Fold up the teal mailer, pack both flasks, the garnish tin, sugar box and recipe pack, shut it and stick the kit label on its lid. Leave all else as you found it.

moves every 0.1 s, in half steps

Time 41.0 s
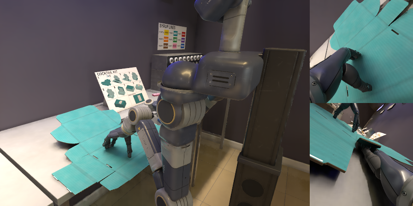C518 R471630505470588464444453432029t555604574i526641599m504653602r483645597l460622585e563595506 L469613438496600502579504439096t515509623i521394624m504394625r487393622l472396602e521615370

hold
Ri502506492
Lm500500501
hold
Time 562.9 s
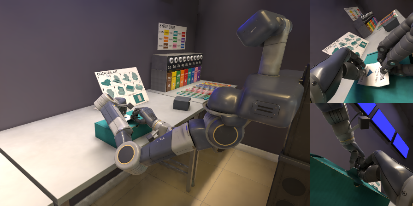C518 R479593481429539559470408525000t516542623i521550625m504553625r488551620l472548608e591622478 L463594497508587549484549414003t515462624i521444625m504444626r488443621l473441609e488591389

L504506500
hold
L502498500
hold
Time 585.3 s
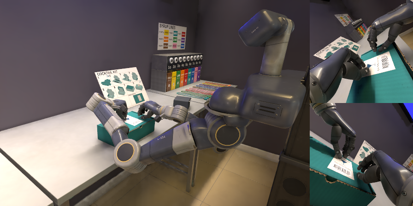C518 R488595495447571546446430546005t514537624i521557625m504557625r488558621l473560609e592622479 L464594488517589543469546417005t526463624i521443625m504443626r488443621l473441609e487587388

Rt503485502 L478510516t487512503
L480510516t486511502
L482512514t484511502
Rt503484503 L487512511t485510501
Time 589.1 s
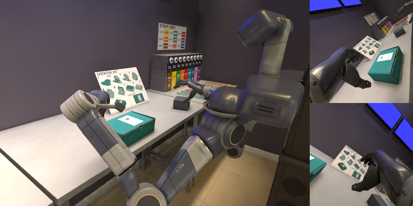C518 R540568512436563545448422535080t515499625i521594625m504594626r488595622l472595607e614629478 L456565425499580561500561420080t515501625i521405626m504406625r488405622l473405607e501594346

hold
hold
R504500498
hold
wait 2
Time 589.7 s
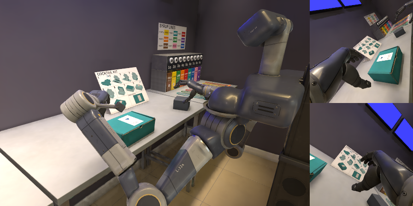C518 R541568512436563545448422535080t515499625i521594625m504594626r488595622l472595607e614629478 L456565425499580561500561420080t515501625i521405626m504406625r488405622l473405607e501594346

hold
hold
hold
hold
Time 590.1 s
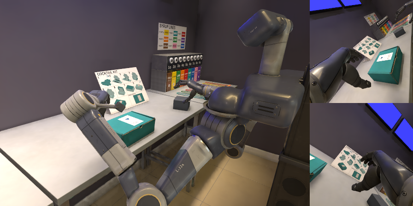C518 R541568512436563545448422535080t515499625i521594625m504594626r488595622l472595607e614629478 L456565425499580561500561420080t515501625i521405626m504406625r488405622l473405607e501594346

hold
hold
hold
hold
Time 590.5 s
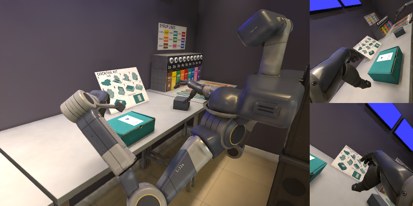C518 R541568512436563545448422535080t515499625i521594625m504594626r488595622l472595607e614629478 L456565425499580561500561420080t515501625i521405626m504406625r488405622l473405607e501594346

done
